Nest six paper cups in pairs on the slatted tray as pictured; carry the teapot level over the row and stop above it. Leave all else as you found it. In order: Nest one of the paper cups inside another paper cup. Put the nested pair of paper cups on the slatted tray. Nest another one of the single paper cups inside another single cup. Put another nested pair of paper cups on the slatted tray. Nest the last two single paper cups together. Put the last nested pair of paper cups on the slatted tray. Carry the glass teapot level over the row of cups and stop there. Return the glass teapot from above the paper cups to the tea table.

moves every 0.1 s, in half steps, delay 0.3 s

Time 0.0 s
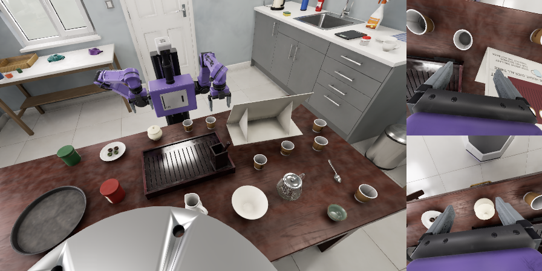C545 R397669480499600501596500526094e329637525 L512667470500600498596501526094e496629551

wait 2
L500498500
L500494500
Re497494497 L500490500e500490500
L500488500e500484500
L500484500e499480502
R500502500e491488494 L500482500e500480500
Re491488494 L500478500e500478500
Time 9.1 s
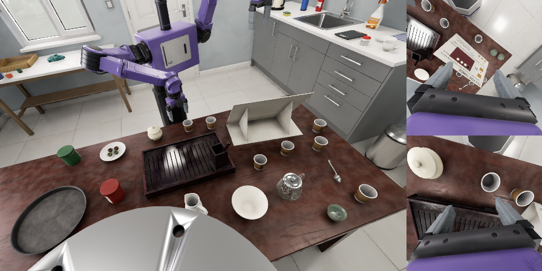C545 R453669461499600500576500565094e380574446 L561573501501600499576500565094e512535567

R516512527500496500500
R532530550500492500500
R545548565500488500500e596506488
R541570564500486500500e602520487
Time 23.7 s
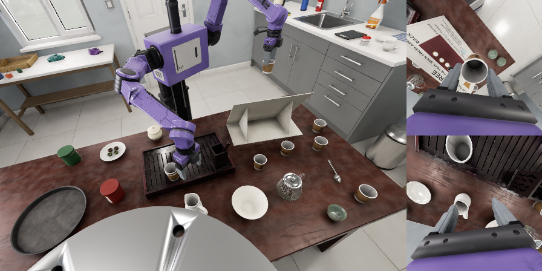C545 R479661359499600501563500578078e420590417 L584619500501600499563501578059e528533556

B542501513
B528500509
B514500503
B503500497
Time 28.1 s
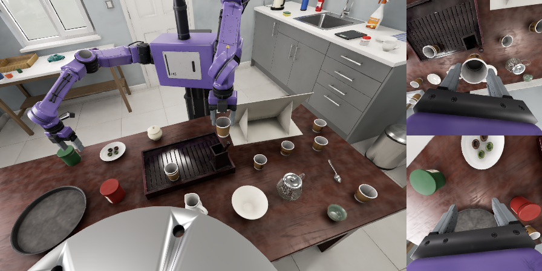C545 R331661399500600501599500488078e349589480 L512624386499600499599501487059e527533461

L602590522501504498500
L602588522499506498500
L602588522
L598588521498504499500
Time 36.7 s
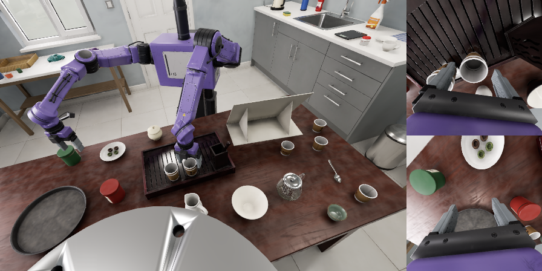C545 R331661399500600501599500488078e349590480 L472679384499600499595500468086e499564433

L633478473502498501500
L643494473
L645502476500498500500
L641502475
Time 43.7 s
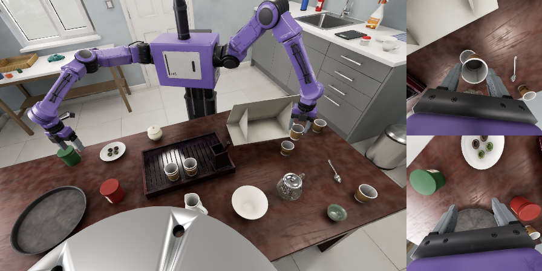C545 R331661399500600501599500488078e349589480 L602669417500600499590500457059e560548450

hold
hold
L499500502
hold
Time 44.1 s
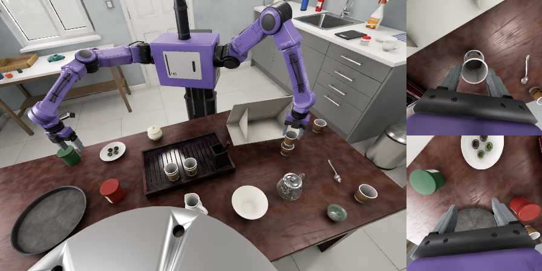C545 R331661399500600501599501488078e349589480 L598678417499600499589501454059e562552447

L502510501
L501526498
L501548496
L505568495
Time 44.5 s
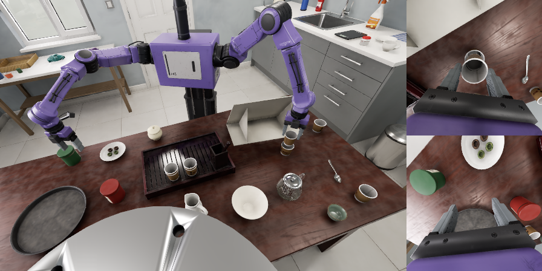C545 R331661399500600501599500488078e349589480 L598678417499600499589500454059e562552447

L507572496
L506562500
L504542501500500500513
hold
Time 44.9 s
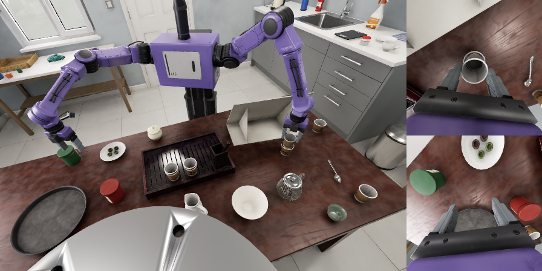C545 R331661399500600501599500488078e349589480 L598684416499600499589500454059e565556445

hold
hold
L500504500
L500512500
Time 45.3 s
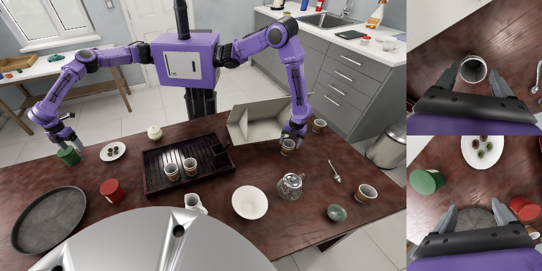C545 R331661399500600501599500488078e349589480 L599693416499600499589501454072e569563442

L500520500
L499522502
L500518500
hold
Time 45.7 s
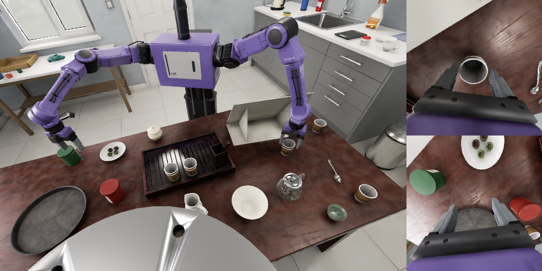C545 R331661399500600501599500488078e349589480 L599694416499600499589501454072e569563442

hold
hold
L499500502498500499486
hold
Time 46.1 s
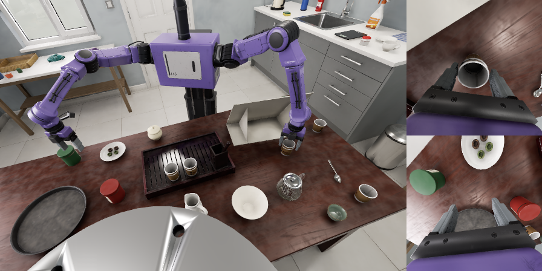C545 R331661399500600501599500488078e349589480 L599697416499600499589501454072e570566441

hold
L500500500
L500490500
L501474498
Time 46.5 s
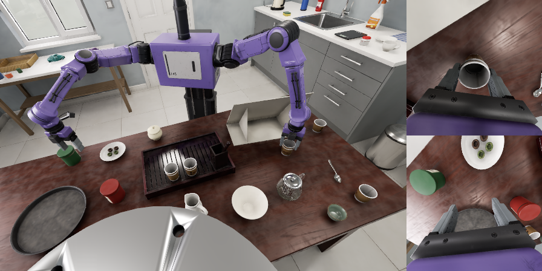C545 R331661399500600501599500488078e349589480 L599697416499600499589500454063e570566441

L501444498
L499410498500504500500e460436520
L498380499502508501500e446418533
L496360499502510501500
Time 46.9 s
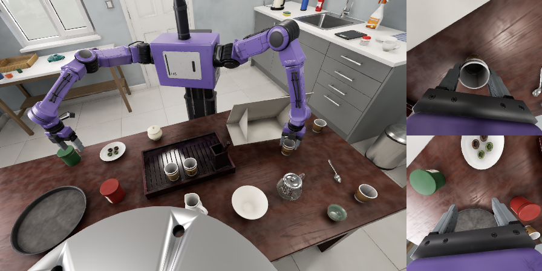C545 R331661399500600501599500488078e349589480 L599696416499600499589500454061e570565442

L494354500502510501500
L491352504502510501500
L471362507502512501500e411426547
L440378507500514500500e384436534
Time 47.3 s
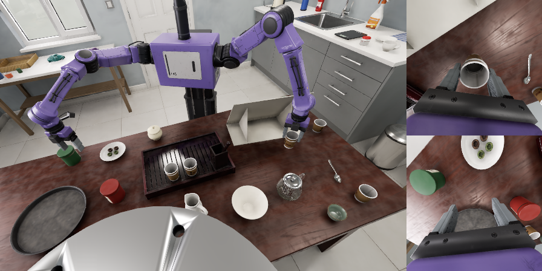C545 R331661399500600501599500488078e349589480 L598678416499600499587500451061e562552447

L404408510500516500500e363450520
L375442511502514501500e357466516
L359472511501514502500e365480518
L351492509501512502500e381486527
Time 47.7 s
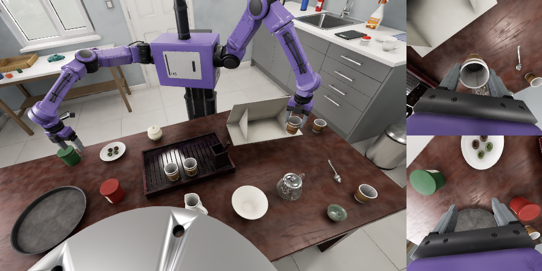C545 R331660399500600501599501488078e349589480 L595655417499600499584500446060e548539456

L352502505501512502500e398490535
L353506503501512502500e409494540
L353506495501512502500e421498541
L353504486501514502500e434500541
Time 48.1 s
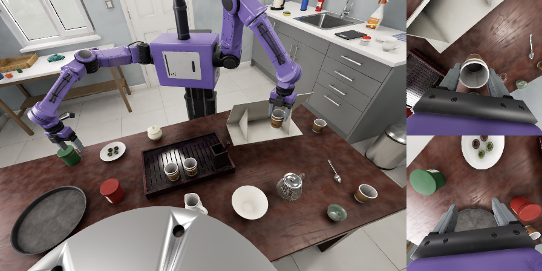C545 R331661399500600501599500488078e349590480 L573647418500600499579500439060e525534459

L356504475501514502500
L358504467499512502500e459504524
L361506455499512502500e481502510
L364504442499512502500e504502491
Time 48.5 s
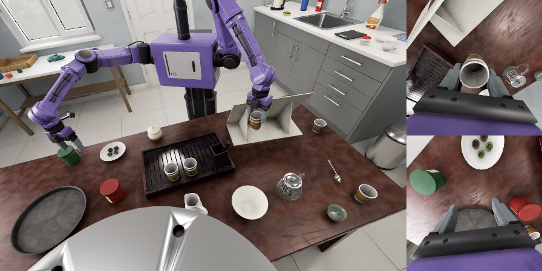C545 R331661399500600501599500488078e349589480 L548648418500600499575500434060e511534466

L368500428501512502500e511506474
L370498421501512502500e513510458
L370500419499512502500e505518448
L370506419499514504500e502524438
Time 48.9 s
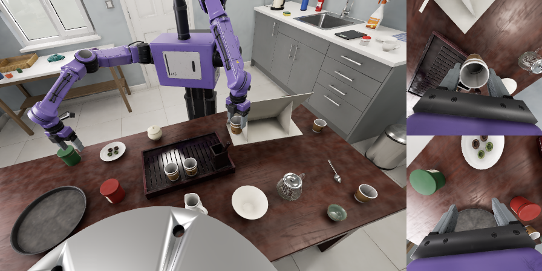C545 R331661399500600501599500488078e349589480 L525648411500600499570499429060e505534469

L379524427499514504500e488536435
L396550440499514502500e486546426
L422578459499512502500e487550424
L451598475499510502500
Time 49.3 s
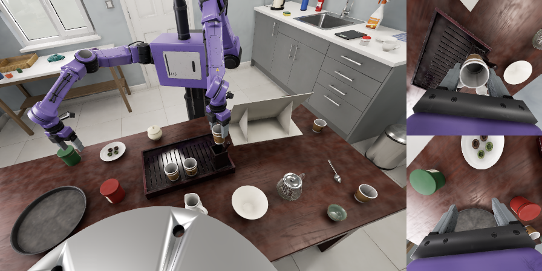C545 R331661399500600501599500488078e349589480 L504648398500600500565500424060e506537461

L476610490499510504500
L490614497498510501500
L498606501498510501500
L498586501
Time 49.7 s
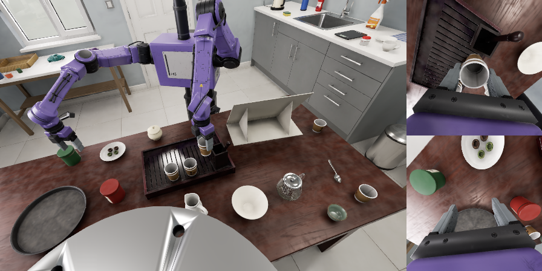C545 R331661399500600501599500488078e349589480 L490659389500600500559500419060e503545449

L498558501499504502500
L499532502
hold
hold
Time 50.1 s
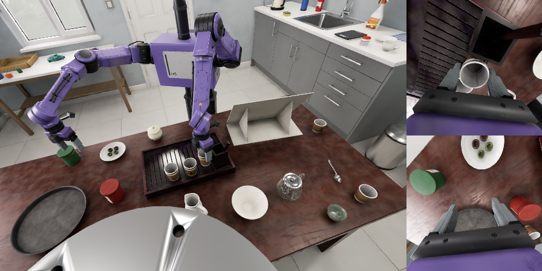C545 R331661399500600501599500488078e349589480 L489676389499600500555500416060e501554440

hold
hold
L498510499
L498522501
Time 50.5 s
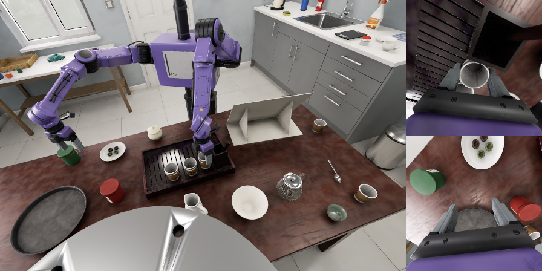C545 R331661399500600501599500488078e349589480 L488680389499600500554501416060e501557438

L498532501
L498532501498502499518
L498522501
hold
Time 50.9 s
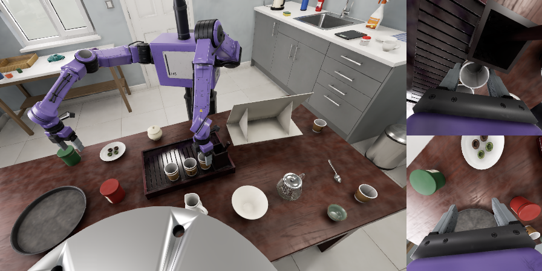C545 R331661399500600501599500488078e349589480 L488682389499600500554501416060e501557437

L499504502500500500500
L499498502
L500482500
L501460498
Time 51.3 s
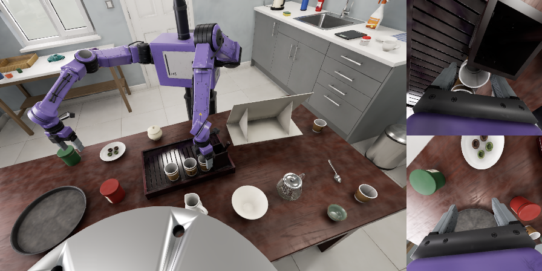C545 R331661399500600501599500488078e349589480 L488686390499600499554500416078e500560435

L503424495
L509396490499500502500
L532386473499500504500
L556398453497502505500
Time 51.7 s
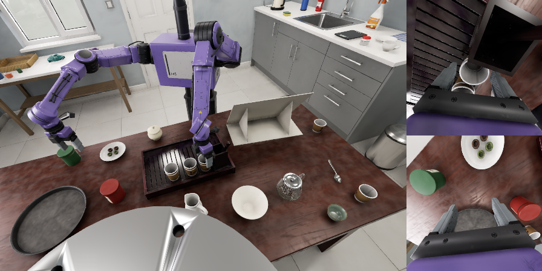C545 R331661399500600501599500488078e349589480 L488682389499600499554500416078e500559436

L582434424497502505500e564484492
L597468407498502506500
L611494409499500504500
L622502422499500504500
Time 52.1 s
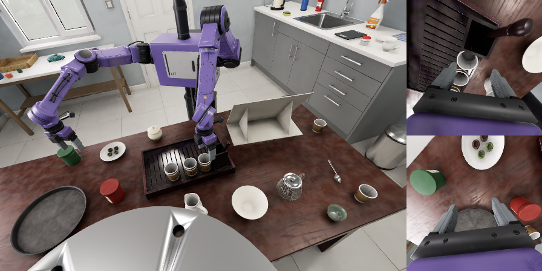C545 R331661400500600501599500488078e349589480 L493664385497600498553500415078e507549442

L634502446497500503500
L642500465495502505500
L643498482
L643500492495502503500
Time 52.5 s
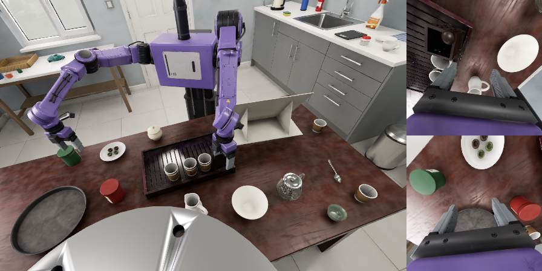C545 R331661399500600501599500488078e349589480 L511663370494600497553501415078e519551436

L642500496497500503500
L643500498497500503478e585512508
L644500502497500503500e584516510
L647500505497502503500e581520513
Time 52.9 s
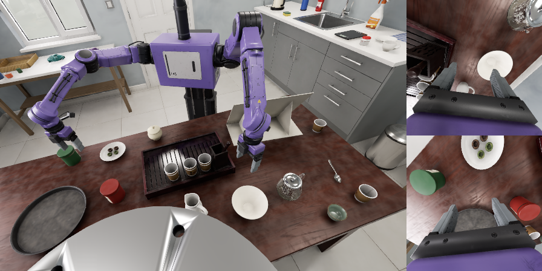C545 R331661399500600501599500488078e349589480 L535662366491599495552500414078e535553434

L647500505497502503500
L646500501497502503500
L643500498497500503500
L637502497497500503500
